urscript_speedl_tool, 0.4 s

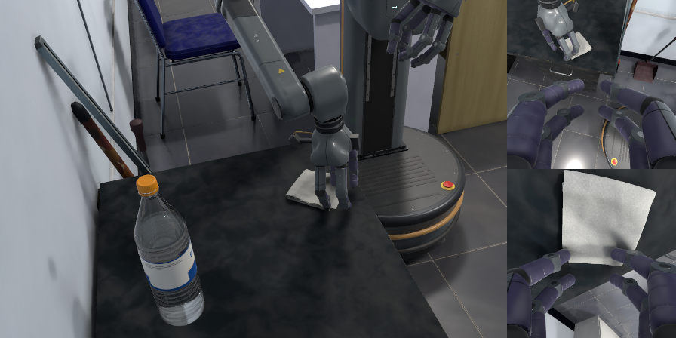R 119 794 906, 12 99 -2, 32 -2 95, 58, tips 22 -40 176, 22 38 175, -22 38 176, -22 -37 176. L 292 577 1119, -53 81 -23, -40 0 92, 23, tips 22 21 176, 22 -21 176, -22 -21 176, -22 21 176. Camera 817, -6 62 79, 100 10 0

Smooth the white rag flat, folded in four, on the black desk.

speedl(in_tool([0.001, 0.002, 0.000, 0.00, 0.00, 0.00]), a=5) # right
rq_move(167) # right
set_thumb([-0.001, 0.014, -0.002]) # right
set_index([0.000, -0.027, -0.002]) # right
set_middle([0.000, -0.024, -0.004]) # right
set_ring([0.000, 0.021, -0.004]) # right
speedl(in_tool([0.000, 0.000, 0.000, 0.00, 0.00, 0.00]), a=5) # left
rq_move(217) # left
set_thumb([0.000, 0.000, 0.000]) # left
set_index([0.000, 0.000, 0.000]) # left
set_middle([0.000, 0.000, 0.000]) # left
set_ring([0.000, 0.000, 0.000]) # left
